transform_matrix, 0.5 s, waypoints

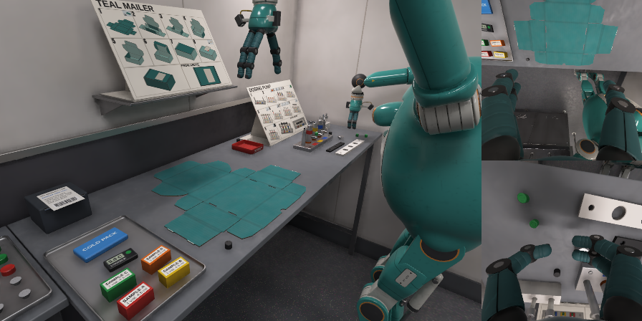R 399 -473 57, -1 0 -100, -18 98 0, 28, tips 0 -23 130, 12 22 131, -12 22 131. L 395 378 398, 1 0 -100, 0 -100 0, 126, tips 0 75 145, 12 -74 147, -12 -74 147. Base. Camera -34 1007 461, 57 -72 -38, -78 -62 0
right matrix: -0.983 -0.182 -0.012 0.399 -0.182 0.983 0.002 -0.473 0.011 0.004 -1.000 0.057; gripper: 0.028; thumb: 0.000 -0.023 0.130; index: 0.012 0.022 0.131; middle: -0.012 0.022 0.131
left matrix: 1.000 0.001 0.006 0.395 0.001 -1.000 0.004 0.378 0.006 -0.004 -1.000 0.398; gripper: 0.126; thumb: 0.000 0.075 0.145; index: 0.012 -0.074 0.147; middle: -0.012 -0.074 0.147
base: 0.000 0.000 0.000

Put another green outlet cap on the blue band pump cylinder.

right matrix: -0.983 -0.182 -0.007 0.382 -0.182 0.983 -0.016 -0.527 0.010 -0.015 -1.000 0.048
left matrix: 1.000 0.001 0.006 0.395 0.001 -1.000 0.005 0.378 0.006 -0.005 -1.000 0.398
